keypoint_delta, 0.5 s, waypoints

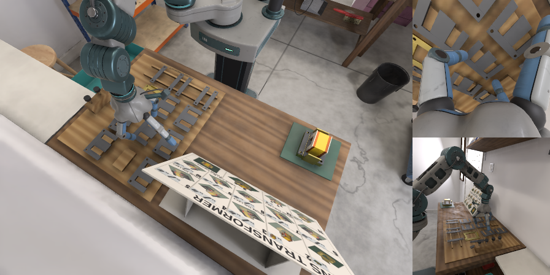R -201 560 307, 0 100 0, -56 0 -83, 82, tips 0 -51 158, 124 0 138, 0 51 158, -124 0 138. Base. Camera 617, 1 91 42, 100 -1 0

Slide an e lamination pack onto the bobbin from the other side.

R502522500503500503497500497t500500500i500500500m500500500r501500501 B500500500
